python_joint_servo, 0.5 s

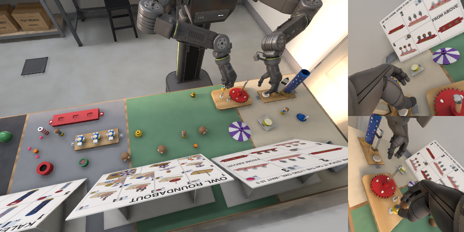R joints 102 35 -109 111 -118 54 -117, 526 -50 106, -1 0 -100, 90 43 -1, 14, tips 12 25 105, 19 51 106, 5 51 105, -9 36 47, -19 36 43. L joints 90 36 -94 100 52 -76 91, 594 117 110, 4 -13 -99, -95 -31 0, 36, tips 12 -15 104, 20 -64 106, 5 -63 106, -8 -34 56, -18 -33 50. Torso joints 629. Base. Camera 985 -435 726, -48 14 -87, 23 97 3
right.servo_j([1.778, 0.614, -1.900, 1.933, -2.063, 0.943, -2.045])
right.gripper.move(0.014)
right.move_thumb(0.012, 0.025, 0.105)
right.move_index(0.019, 0.051, 0.106)
right.move_middle(0.005, 0.051, 0.105)
right.move_ring(-0.009, 0.036, 0.047)
right.move_little(-0.019, 0.036, 0.043)
left.servo_j([1.566, 0.635, -1.642, 1.750, 0.913, -1.323, 1.581])
left.gripper.move(0.036)
left.move_thumb(0.012, -0.015, 0.104)
left.move_index(0.020, -0.064, 0.106)
left.move_middle(0.005, -0.063, 0.106)
left.move_ring(-0.008, -0.034, 0.056)
left.move_little(-0.018, -0.033, 0.050)
torso.move(0.629)
base.move(0.000, 0.000, 0.000)

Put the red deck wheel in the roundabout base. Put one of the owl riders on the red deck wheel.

right.servo_j([1.715, 0.391, -1.877, 1.643, -2.019, 0.889, -2.111])
right.gripper.move(0.000)
right.move_thumb(0.015, 0.043, 0.099)
right.move_index(0.018, 0.040, 0.102)
right.move_middle(0.004, 0.043, 0.102)
right.move_ring(-0.009, 0.035, 0.047)
right.move_little(-0.018, 0.036, 0.043)
left.servo_j([1.687, 0.547, -1.878, 1.425, 1.041, -1.221, 1.548])
left.gripper.move(0.037)
left.move_thumb(0.013, -0.015, 0.104)
left.move_middle(0.005, -0.064, 0.106)
torso.move(0.631)
